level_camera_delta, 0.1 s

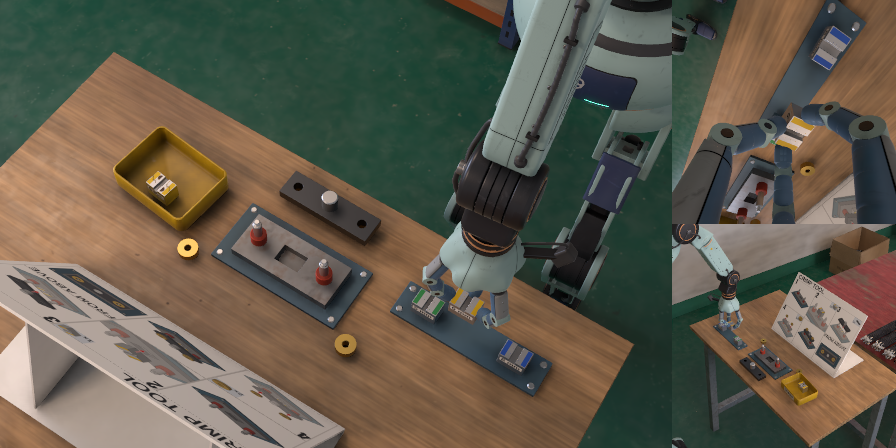R 173 1102 531, 0 100 0, -56 0 -83, 24, tips 0 -6 145, 24 13 146, -23 12 146. Base. Camera 1191, 1 87 50, 100 -1 0

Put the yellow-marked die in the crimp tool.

R457485519500500500485t500507496i488494496m513494495 B500500500
